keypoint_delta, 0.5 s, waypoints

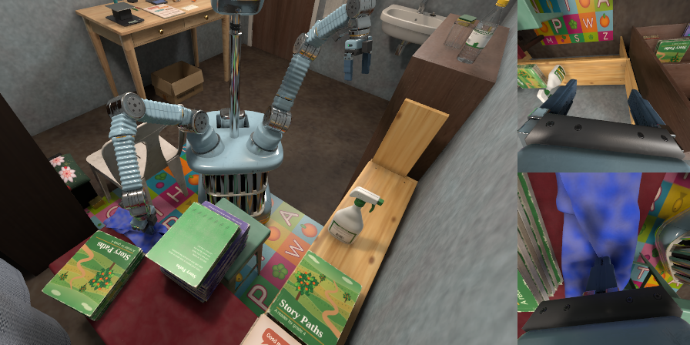R -377 995 564, 0 100 1, 23 -1 97, 2. L 410 466 967, 21 94 -27, 79 0 61, 94. Camera 1476, 5 73 68, 100 -7 0

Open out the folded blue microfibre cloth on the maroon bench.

R512441521497500495501500503 L500500500
